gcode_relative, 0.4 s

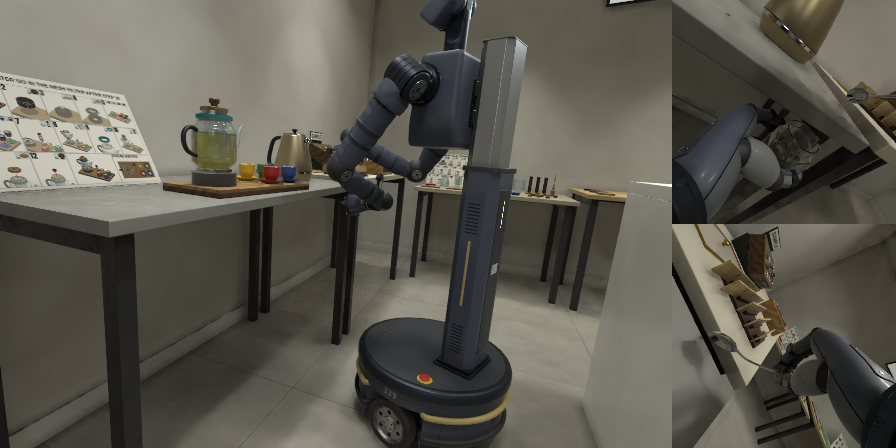R 543 -163 896, -1 -68 -73, 70 -53 48, 0, tips 13 42 124, 23 53 125, 6 55 125, -10 43 56, -22 42 51. L 491 -83 720, 67 -70 -26, -72 -69 0, 56, tips 15 -11 125, 24 -82 125, 7 -83 126, -10 -43 56, -22 -41 51. Base. Camera -559 1161 931, 67 -72 -19, -72 -69 7

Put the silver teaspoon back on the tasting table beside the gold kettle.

T1 G91 G1 X4.3 Y-0.2 Z-11.9 A-0.8 B-0.1 C-2.0 S0.0
T2 G91 G1 X0.0 Y0.0 Z0.0 A0.0 B0.0 C0.0 S41.1
